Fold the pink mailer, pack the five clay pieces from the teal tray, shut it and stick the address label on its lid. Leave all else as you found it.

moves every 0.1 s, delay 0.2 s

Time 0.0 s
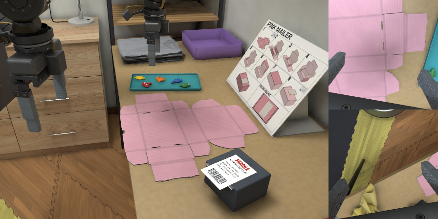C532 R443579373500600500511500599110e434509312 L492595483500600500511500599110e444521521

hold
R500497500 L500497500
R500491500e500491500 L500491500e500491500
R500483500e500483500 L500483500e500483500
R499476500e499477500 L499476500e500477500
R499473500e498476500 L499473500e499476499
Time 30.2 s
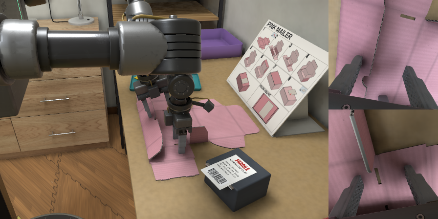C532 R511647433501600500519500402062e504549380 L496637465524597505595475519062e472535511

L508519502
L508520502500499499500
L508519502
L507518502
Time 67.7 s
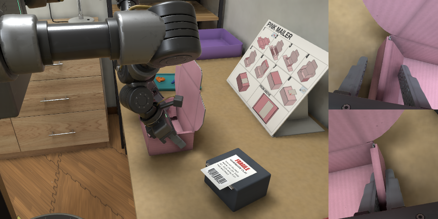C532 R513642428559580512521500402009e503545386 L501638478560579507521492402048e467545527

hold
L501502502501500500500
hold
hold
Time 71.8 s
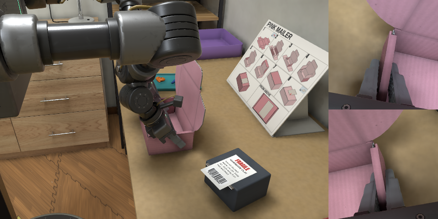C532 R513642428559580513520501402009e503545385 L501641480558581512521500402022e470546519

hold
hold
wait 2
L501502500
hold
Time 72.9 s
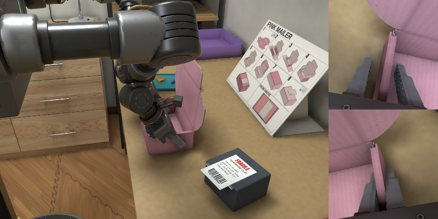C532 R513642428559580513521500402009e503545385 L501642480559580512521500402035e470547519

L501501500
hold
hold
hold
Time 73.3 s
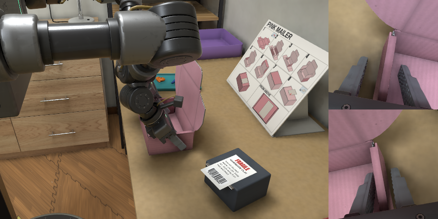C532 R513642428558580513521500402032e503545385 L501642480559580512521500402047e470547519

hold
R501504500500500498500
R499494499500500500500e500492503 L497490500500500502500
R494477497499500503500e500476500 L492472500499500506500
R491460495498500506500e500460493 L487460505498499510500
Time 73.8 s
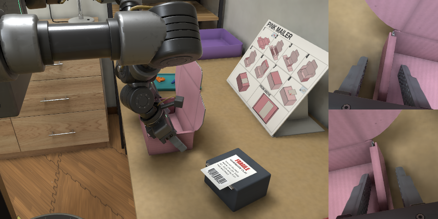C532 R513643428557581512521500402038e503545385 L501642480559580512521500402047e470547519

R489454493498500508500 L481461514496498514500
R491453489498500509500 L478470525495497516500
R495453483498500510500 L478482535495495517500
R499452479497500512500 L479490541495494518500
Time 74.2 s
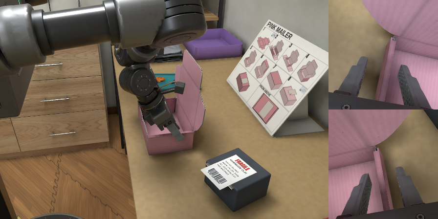C532 R509629426551586511521500402038e503531381 L496629482548587511522500402047e467533525

R501452476497500512500 L478493542495494519500e467489544
R500452475497500512500 L484494543494494517500e468491537
R499452475497500512500 L494497546495492515500
R500452476497500512500e484466461 L509502548496490512500
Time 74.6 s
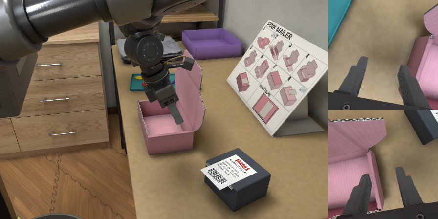C532 R508610418537593508521500402038e502514365 L488623498525597507529499404047e455526544

R501452476498500512500e482469464 L523507546497490508500
R501451476498500513500e478466469 L532511543498490504500
R501451475497500513500e476464476 L535511541499490502500
R500451475497500512500e476467481 L535511540499490502500
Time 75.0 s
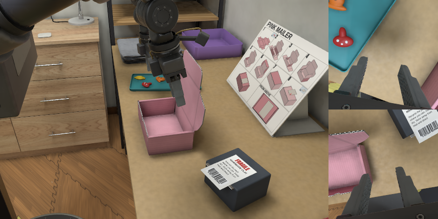C532 R508591408522598504521500402038e495501349 L490623517507600502541499409047e447526553

R499451476497500512500e473466487 L535511541499490502500
R500461481498500510500e478473493 L536512541500490502500
R500479491 L536512540500490503500
L529509531500493502500
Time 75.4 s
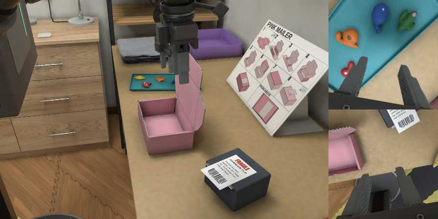C532 R508571398505600501521500402038e485487340 L505628534503600500554499416047e450531550

L515505516
L504501504501499499500
hold
hold
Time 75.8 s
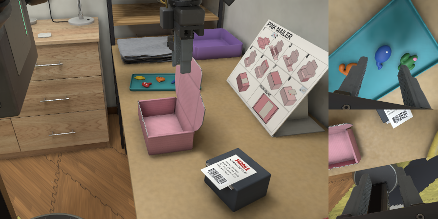C532 R509566396500600500521500402038e482483340 L516631546499600499562500422047e459538541

hold
hold
L496521496
L491539493
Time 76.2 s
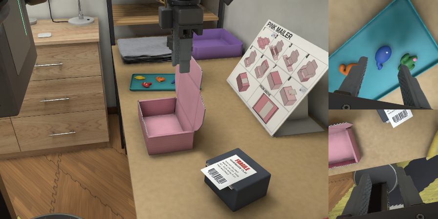C532 R508565396500600500521500402038e482483340 L516631546500600500562500422047e458537542

L492542495
L498531498
L500518499
hold
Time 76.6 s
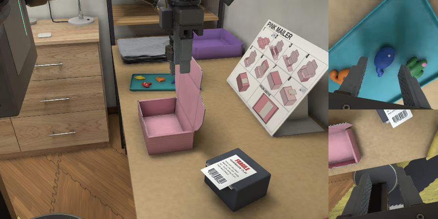C532 R508565396500600500521500402038e482483340 L513643544500600500562500422047e458545542

hold
hold
hold
L500502500500500500497
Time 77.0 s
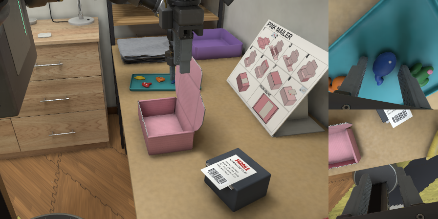C532 R508565395500600500521500402038e482483340 L513647544500600500562500422047e459548541

hold
hold
hold
L499502500500500500497
hold
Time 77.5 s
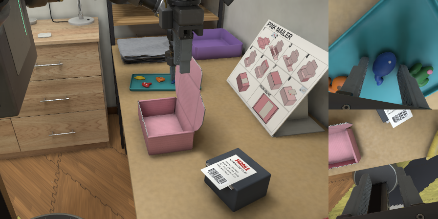C532 R508565396500600500521500402038e482483340 L514647544500600500562500422044e459548541

L500502500500500500497
hold
L500502500500500500497
hold
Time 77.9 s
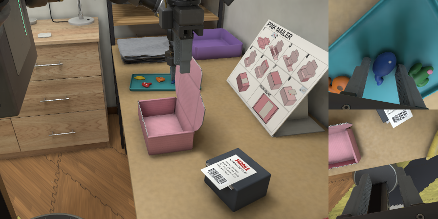C532 R508565396500600500521500402038e482483340 L513647544500600500562500422039e459548541

L500502500500500500497
hold
L500502500500500500497
hold
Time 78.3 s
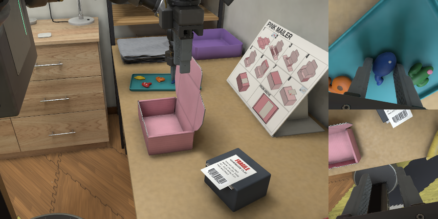C532 R508565396500600500521500402038e482483340 L513647544500600500562500422033e459548541

L500502500500500500497
hold
L499493500
L499476500
L497458496
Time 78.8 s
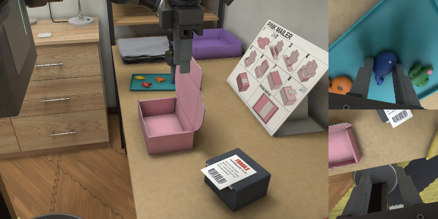C532 R508565396500600500521500402038e482483340 L513647544500600500562500422030e459548541

L492449488
L490458487
L494478492
hold
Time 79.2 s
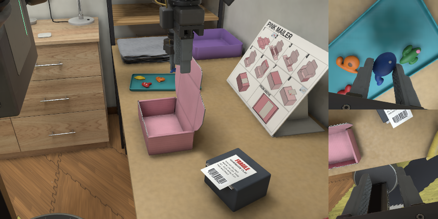C532 R508565396500600500521500402038e482483340 L511630541501600500562500422030e455538546

L501501500
hold
hold
hold
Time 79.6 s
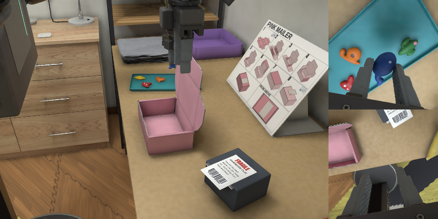C532 R508566396500600500521500402038e482483340 L511628540500600500562500422030e454534547

L499499500
L499498500
hold
hold
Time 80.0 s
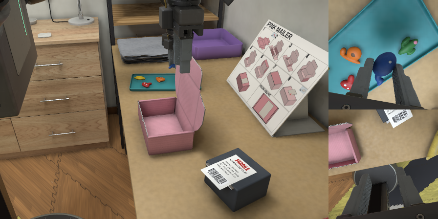C532 R508565396500600500521500402038e482483340 L510627540500600500562500422030e454534547

hold
L485497483501504498500e489492511
L471495466502508495500e480486519
L463492458503510493500e479486519
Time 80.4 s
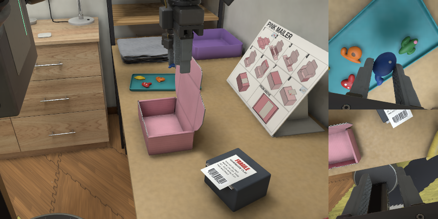C532 R508566396500600500521500402038e482483340 L510627540501600500562500422030e454533547

L462491458503510493500e484491514
L463492457503511494500e490493509
L465494456503511494500e498494501
L472495453503510494500e510493489
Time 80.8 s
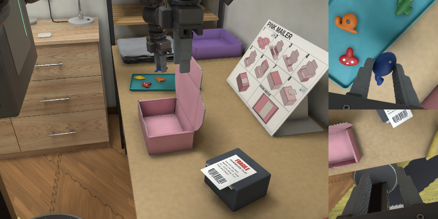C532 R508565396500600500521500402038e482483340 L495624523510599504550498414030e446528554

L480495449502509495500
L494497445502507496500
L505500444502505497500
L512501443501505497500
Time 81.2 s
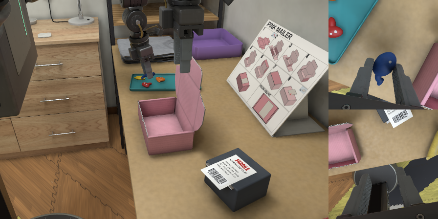C532 R508565396500600500521500402038e482483340 L484621503520598506538498407030e450526550

L515501444501505497500e532499446
L515501445501504498500e528498445
L515500444501504497500
L515500444501505497500
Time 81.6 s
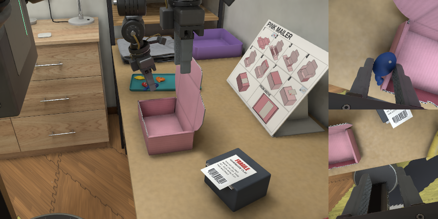C532 R508566396500600500521500402038e482483340 L489622480524597507531499405030e464526530

L515500444501505497500
L515501444501504497500
L515503446501504497500
L517514456501504497500e506510454
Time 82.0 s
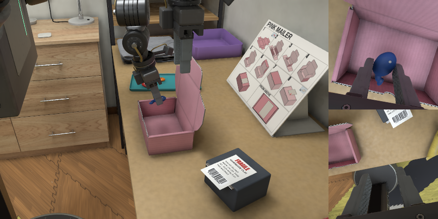C532 R508566396500600500521500402038e482483340 L496622456528596507525499403030e472526507

L519526468e505521464
L520537485500501499500e504530480
L518543499
L511538504
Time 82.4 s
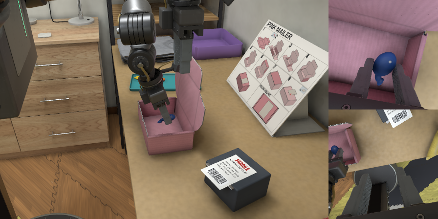C532 R508565395500600500521500402038e482483340 L503629439531595507521500402030e475532488

L504528503
L500515501
hold
hold
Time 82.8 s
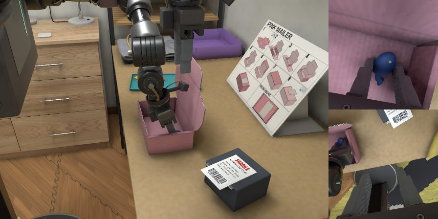C532 R508566396500600500521500402038e482483340 L507643440531595507521500402030e476543485

hold
hold
hold
L500500501
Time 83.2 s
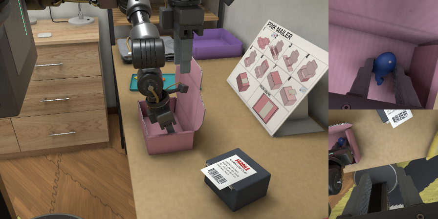C532 R508566396500600500521500402038e482483340 L507644440531595507521500402030e476545485

hold
hold
L500500501
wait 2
L500500500500500499518
hold
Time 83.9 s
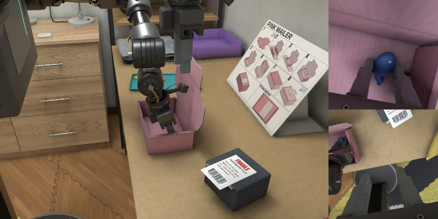C532 R508566396500600500521500402038e482483340 L507644440531595507521500402030e476545485

hold
hold
hold
hold
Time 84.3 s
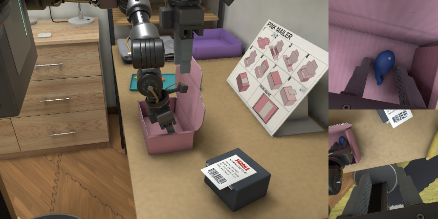C532 R508566396500600500521500402038e482483340 L507644440532594507521500402046e476545485

L500499500
L499494500
L497485500
L491468498
L485455499500501501500
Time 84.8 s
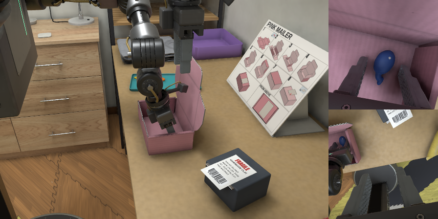C532 R508566396500600500521500402038e482483340 L507643440532594507521500402048e476544486

L482454511501503502500
L481463526501505503500e494464530
L481478542500507505500e492476544
L483491552500509506500
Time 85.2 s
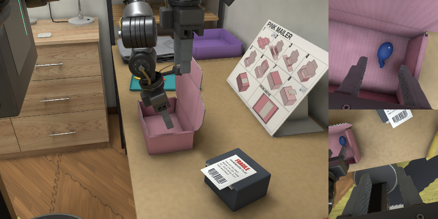C532 R508566396500600500521500402038e482483340 L502628441532595506519500402048e476532489

L484498558501510506500
L484499558501511506500
L484498557501511506500
L484498556500510506500
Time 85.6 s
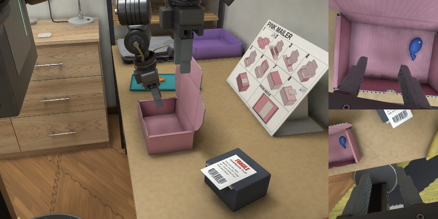C532 R508566396500600500521500402038e482483340 L495622461526597503507502400048e471525511

L483498557500510506500e469495554
L484498558501510506500
L486498557501511506500
L488500556501513506500
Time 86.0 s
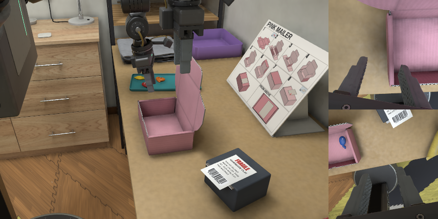C532 R508566396500600500521500402038e482483340 L488621484518598501492502400048e461524535

L494502550501516505500
L500504542502518504500
L506506535502520503500e486502514
L509507529501520502500e492500507
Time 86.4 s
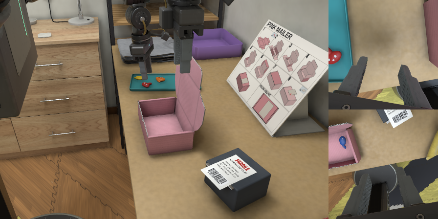C532 R508565396500600500521500402038e482483340 L484621507511599499473502404048e447524553

L510507526501520502500e495501505
L510507525502520501500e497502503
L510507526501520501500
L510507526501520502500e498506503
